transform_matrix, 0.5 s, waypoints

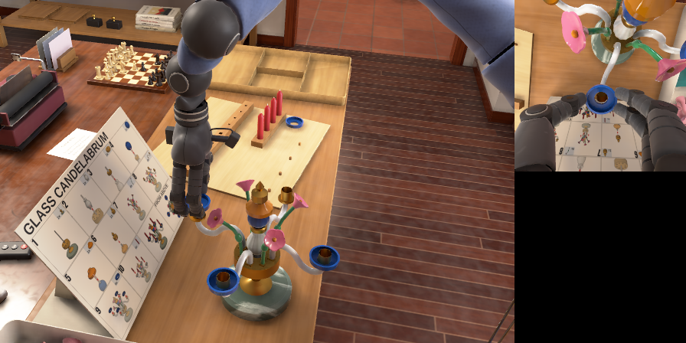R 682 -535 202, 0 1 -100, 62 79 1, 46, tips 0 -35 176, 15 33 178, -15 35 178. Base. Camera 961 223 861, -38 -71 -59, -89 46 3
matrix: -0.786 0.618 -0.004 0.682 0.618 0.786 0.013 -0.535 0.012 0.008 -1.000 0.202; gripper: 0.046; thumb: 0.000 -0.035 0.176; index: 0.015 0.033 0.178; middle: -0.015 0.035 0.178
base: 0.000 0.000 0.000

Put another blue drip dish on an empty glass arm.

matrix: -0.787 0.618 -0.004 0.682 0.617 0.786 0.013 -0.534 0.011 0.008 -1.000 0.190; gripper: 0.031; thumb: 0.000 -0.025 0.174; index: 0.015 0.026 0.176; middle: -0.015 0.026 0.176
